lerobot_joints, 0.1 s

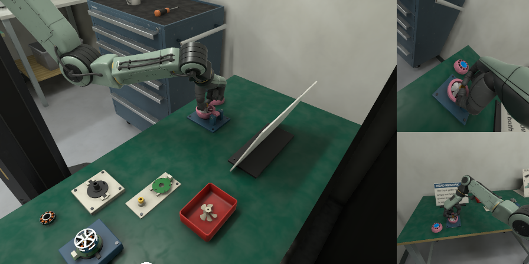R joints 5 25 81 35 -93 -66, 649 70 50, 0 -1 -100, 39 92 -1, 2, tips 23 40 128, 24 68 130, 8 54 76, -14 52 68. Torso joints 663. Base. Camera 711 -661 569, -9 75 -66, 99 13 1
{"j1.pos": 5.3, "j2.pos": 24.5, "j3.pos": 81.4, "j4.pos": 34.7, "j5.pos": -92.7, "j6.pos": -66.4, "grip.pos": 2, "thumb_x.pos": 22.9, "thumb_y.pos": 40.1, "thumb_z.pos": 128.1, "index_x.pos": 24.4, "index_y.pos": 68.5, "index_z.pos": 130.3, "middle_x.pos": 8.3, "middle_y.pos": 54.0, "middle_z.pos": 75.5, "ring_x.pos": -14.2, "ring_y.pos": 51.8, "ring_z.pos": 67.7, "t1.pos": 662.6, "forward.pos": 0.0, "left.pos": 0.0, "turn_left.pos": 0.0}

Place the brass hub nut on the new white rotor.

{"j1.pos": 4.1, "j2.pos": 18.8, "j3.pos": 90.1, "j4.pos": 28.3, "j5.pos": -84.7, "j6.pos": -48.2, "grip.pos": 0, "thumb_x.pos": 23.5, "thumb_y.pos": 44.1, "thumb_z.pos": 126.9, "index_x.pos": 25.4, "index_y.pos": 62.2, "index_z.pos": 126.8, "middle_x.pos": 8.3, "middle_y.pos": 54.0, "middle_z.pos": 75.4, "ring_x.pos": -14.2, "ring_y.pos": 51.9, "ring_z.pos": 67.7, "t1.pos": 662.6, "forward.pos": 0.0, "left.pos": 0.0, "turn_left.pos": 0.0}
